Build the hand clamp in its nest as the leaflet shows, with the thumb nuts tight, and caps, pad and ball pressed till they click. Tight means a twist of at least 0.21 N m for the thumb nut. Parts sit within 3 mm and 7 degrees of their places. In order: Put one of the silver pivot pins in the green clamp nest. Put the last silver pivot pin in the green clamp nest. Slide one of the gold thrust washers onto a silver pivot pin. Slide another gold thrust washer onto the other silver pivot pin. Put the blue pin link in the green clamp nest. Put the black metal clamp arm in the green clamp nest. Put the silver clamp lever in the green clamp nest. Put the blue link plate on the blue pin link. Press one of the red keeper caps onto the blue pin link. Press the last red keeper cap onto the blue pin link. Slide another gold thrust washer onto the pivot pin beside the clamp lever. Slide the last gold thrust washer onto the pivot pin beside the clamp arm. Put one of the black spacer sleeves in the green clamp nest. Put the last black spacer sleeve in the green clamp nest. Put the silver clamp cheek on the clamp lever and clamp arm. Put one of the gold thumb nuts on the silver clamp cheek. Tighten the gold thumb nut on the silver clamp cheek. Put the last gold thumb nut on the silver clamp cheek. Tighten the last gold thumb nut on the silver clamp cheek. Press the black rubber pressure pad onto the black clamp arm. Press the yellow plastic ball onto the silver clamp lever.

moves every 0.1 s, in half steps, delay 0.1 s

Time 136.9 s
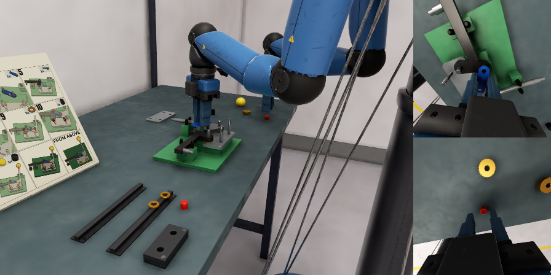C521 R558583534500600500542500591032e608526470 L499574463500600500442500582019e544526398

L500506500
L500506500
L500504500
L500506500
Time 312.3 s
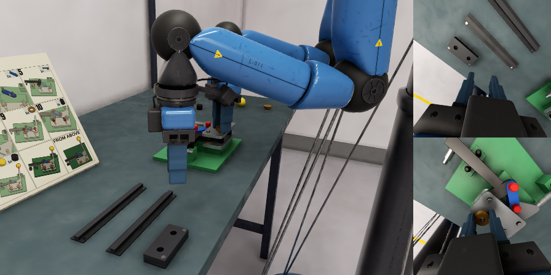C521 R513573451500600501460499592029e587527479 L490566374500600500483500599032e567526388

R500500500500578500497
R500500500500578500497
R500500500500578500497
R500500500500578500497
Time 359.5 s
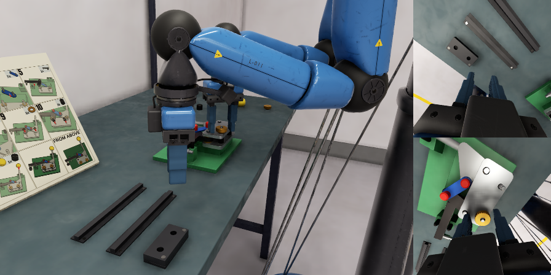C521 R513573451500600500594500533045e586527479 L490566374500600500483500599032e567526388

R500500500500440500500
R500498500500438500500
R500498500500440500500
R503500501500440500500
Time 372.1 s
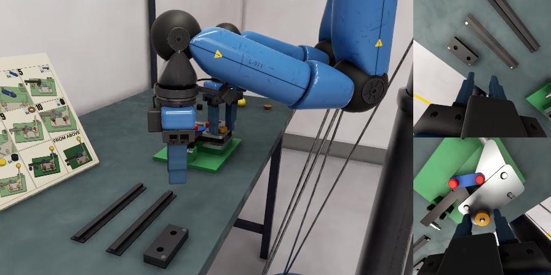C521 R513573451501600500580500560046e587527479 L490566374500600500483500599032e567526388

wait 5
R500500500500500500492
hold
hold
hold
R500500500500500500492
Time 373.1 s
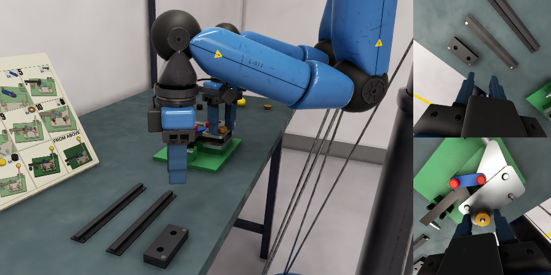C521 R513573451501600500579500562041e586527479 L490566374500600500483500599032e567526388

R500500500500500500492
R500500500500500500492
R500498500501500502492
hold
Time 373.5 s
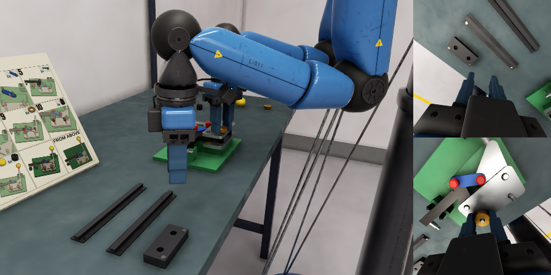C521 R513573451501600500579499562030e586527479 L490566374500600500483500599032e567526388

R500498500500500500492
hold
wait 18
R500500500500504500500
R500500500500512500500
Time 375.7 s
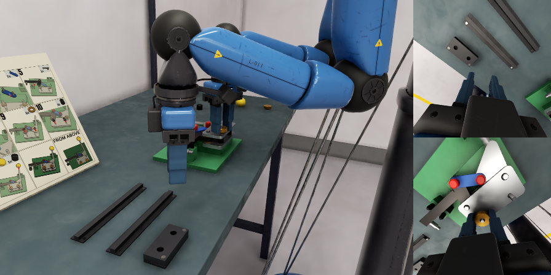C521 R513573451501600500579500562029e586527479 L490566374500600500483500599032e567526388

R500500500500520500500
R500500500500520500500
R500500500500514500500
R500500500500508500500
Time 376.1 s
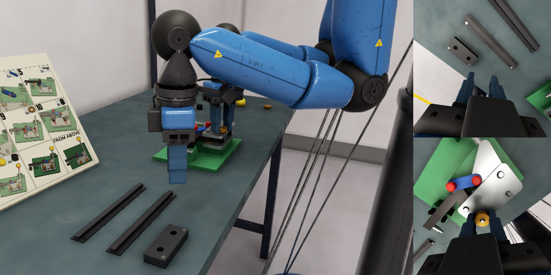C521 R513573451501600500585500552029e586527479 L490566374500600500483500599032e567526388

R500500500500508500500
R500500500500508500500
R500500500500506500500
R500500500500506500500
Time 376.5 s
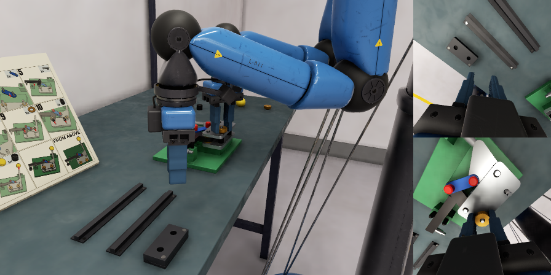C521 R513573451501600500588500547028e586527479 L490566374500600500483500599032e567526388

R500500500500508500500
R502500499500508500500
R502500499500510500500
R500498500500514500500
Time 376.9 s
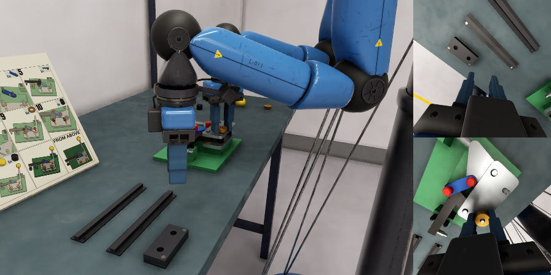C521 R513573451500600500591500542028e587527479 L490566374500600500483500599032e567526388

R500498500500518500500
R500500500500522500500
R500500500500496500500
hold
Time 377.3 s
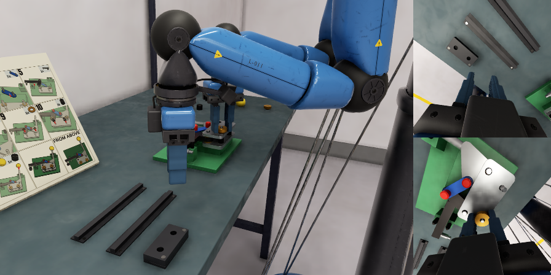C521 R513573451500600500595500531028e587527479 L490566374500600500483500599032e567526388

R500500500500494500492
hold
hold
R500500500500498500518
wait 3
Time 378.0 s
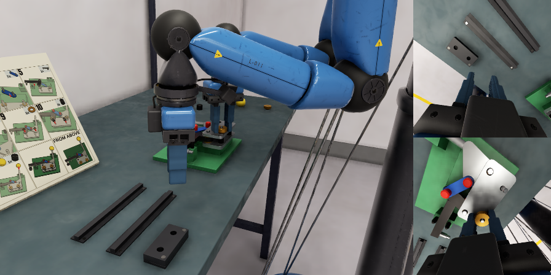C521 R513573451500600500594500535027e587527479 L490566374500600500483500599032e567526388

hold
hold
hold
R500500500
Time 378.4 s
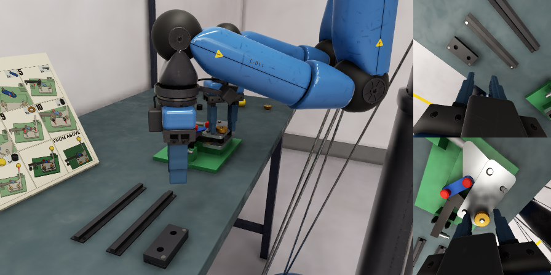C521 R513573451500600500593500536045e587527479 L490566374500600500483500599032e567526388

hold
hold
hold
hold
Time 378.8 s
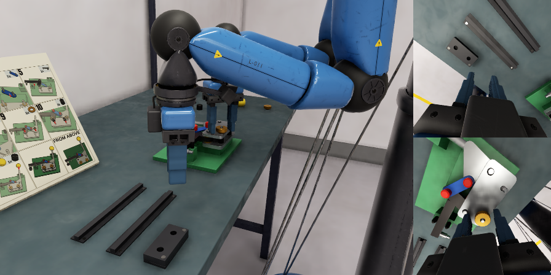C521 R513573451500600500593500536045e587527479 L490566374500600500483500599032e567526388

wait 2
R500496500
R500494500
R500488500
R498482501
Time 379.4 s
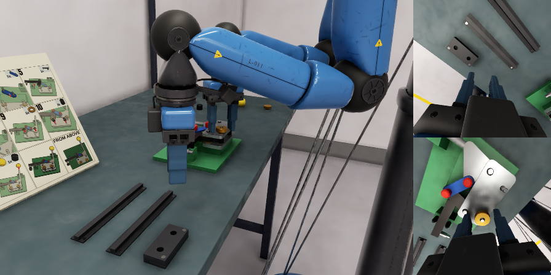C521 R513573451500600500593500536045e587527479 L490566374500600500483500599032e567526388

R498474501
R501470504
R504472514
R511478524
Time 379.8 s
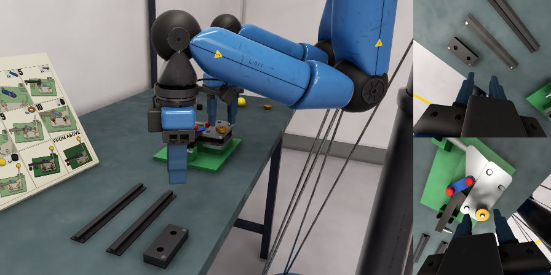C521 R513567452500600500593500536045e586527479 L490566374500600500483500599032e567526388

R519488536500492500500
R523498547500484500500
R526502555500480500500
R529502560500478500500
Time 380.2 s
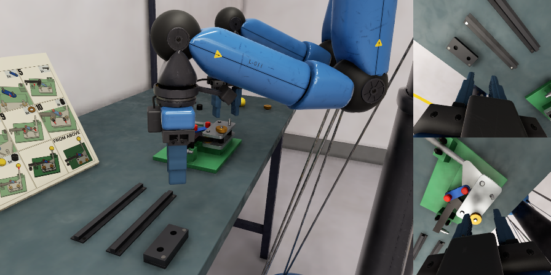C521 R516565459500600499591500541045e590527481 L490566374500600500483500599032e567526388

R531502561502478499500
R530502564502476499500
R529502567500476500500
R530502569501476502500
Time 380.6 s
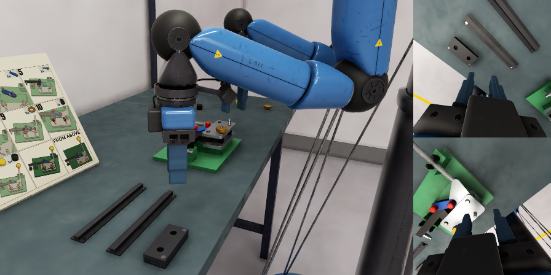C521 R523565473501600499583500557045e599528484 L490566374500600500483500599032e567526388

R532500570503476501500
R534498571502476499500
R535500568502476499500
R534504566503476501500
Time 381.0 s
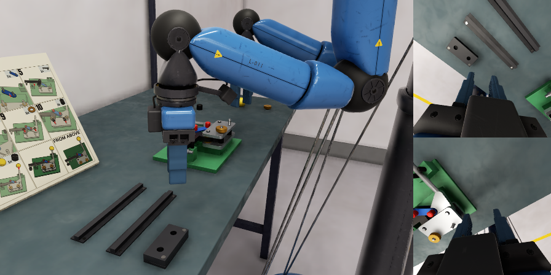C521 R530565489500600499571500571045e606527483 L490566374500600500483500599032e567526388

R532506567503476501500
R532504570502476499500
R532502570502476499500
R532500567500476500500
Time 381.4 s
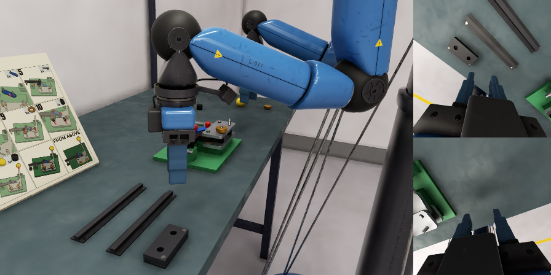C521 R537566504500600500556500583045e610526479 L490566374500600500483500599032e567526388

R532500567500476500500
R530500569502476499500
R530500569502476499500
R529498567502476499500
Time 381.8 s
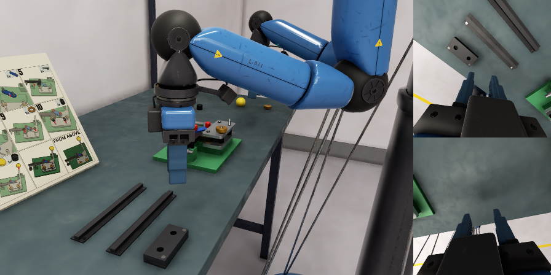C521 R544566519500600499540501592045e609527476 L490566374500600500483500599032e567526388

R530500569502476499500
R530502569502476499500
R530500569502476499500
R530500569503476501500
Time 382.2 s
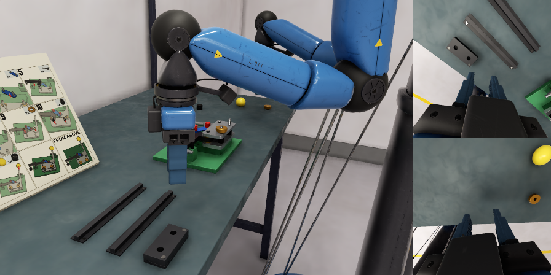C521 R551566534500600499522501598045e603527477 L490566374500600500483500599032e567526388

R528516565502476499500
R525530560502478499500
R523538557502478499500
R523540554502478499500
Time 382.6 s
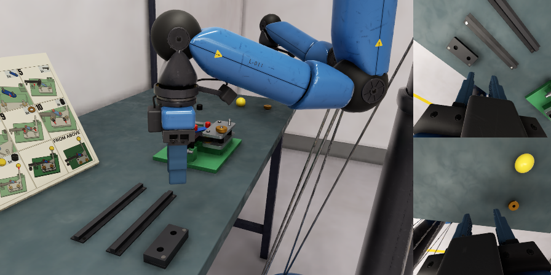C521 R556569546500600500506500600045e599527482 L490566374500600500483500599032e567526388

R520536549502480499500
R515532541500482500500
R513528535500484500500
R514524532503488501500
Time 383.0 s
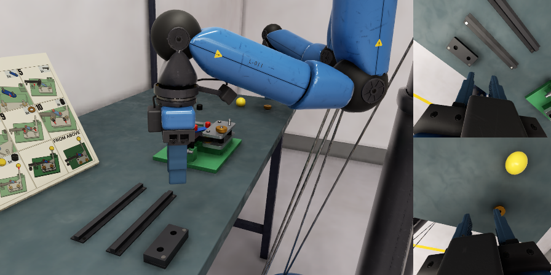C521 R561578558500600499488501599045e596527487 L490566374500600500483500599032e567526388

R511518528503494501500
R510512522
R507510517
R505510516
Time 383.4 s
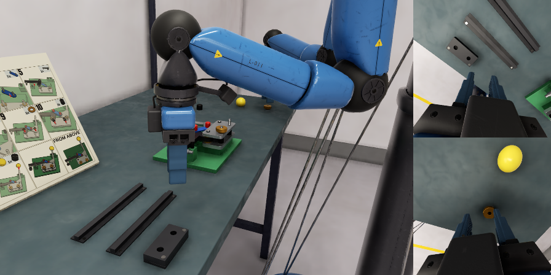C521 R564582564500600500483500598045e595527490 L490566374500600500483500599032e567526388

R505508511
R503504508
R502502503
hold
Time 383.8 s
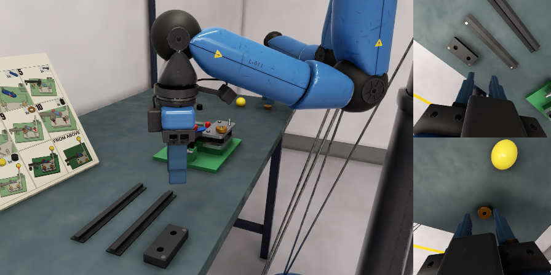C521 R565584567500600500483500599045e594527492 L490566374500600500483500599032e567526388

hold
hold
R501502502
R502506503
R503508505
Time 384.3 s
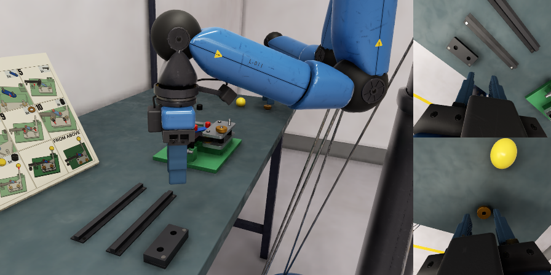C521 R565585567500600501483499599045e594527492 L490566374500600500483500599032e567526388

R502510503
R502510503
R501510504
R499510503
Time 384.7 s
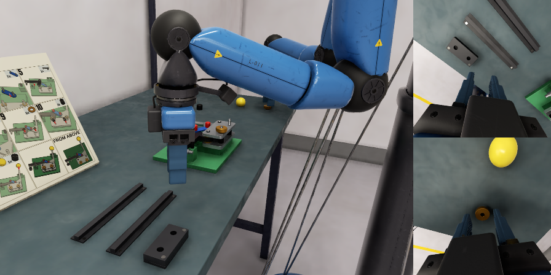C521 R566587568500600500483500599045e594527493 L490566374500600500483500599032e567526388

R498510501
R499510498
R500510500
R500510500
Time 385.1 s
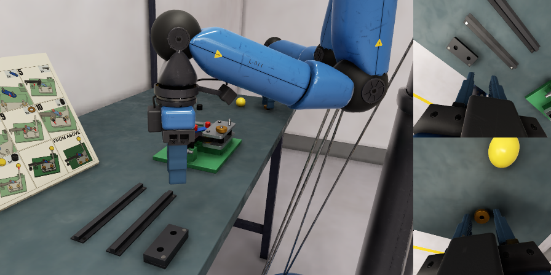C521 R565589568500600500483500599045e594527493 L490566374500600500483500599032e567526388

R500506500
R500502500
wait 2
R500500500500500500494
hold
